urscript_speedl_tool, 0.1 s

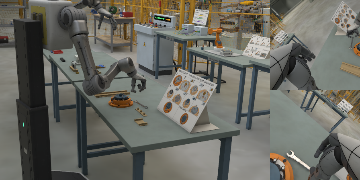R 31 649 2180, -2 100 3, 84 0 54, 15, tips 16 27 122, 18 71 124, 7 47 80, -11 44 71. L -208 277 2588, 0 100 0, -98 0 22, 104, tips 9 10 133, 25 -112 135, 6 -113 135, -11 -113 131. Base. Camera 743, 0 28 96, 100 -2 0

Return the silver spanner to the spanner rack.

speedl(in_tool([0.011, 0.054, 0.027, 0.00, 0.00, 0.00]), a=5) # right
rq_move(225) # right
set_thumb([-0.008, -0.016, -0.011]) # right
set_index([-0.002, -0.025, -0.009]) # right
set_middle([0.000, 0.000, 0.000]) # right
set_ring([0.000, 0.000, 0.000]) # right
speedl(in_tool([-0.004, 0.000, 0.002, 0.00, 0.00, 0.00]), a=5) # left
rq_move(0) # left
set_thumb([0.000, 0.000, 0.000]) # left
set_index([0.000, 0.000, 0.000]) # left
set_middle([0.000, 0.000, 0.000]) # left
set_ring([0.000, 0.000, 0.000]) # left
set_base([0.000, 0.000, 0.00])
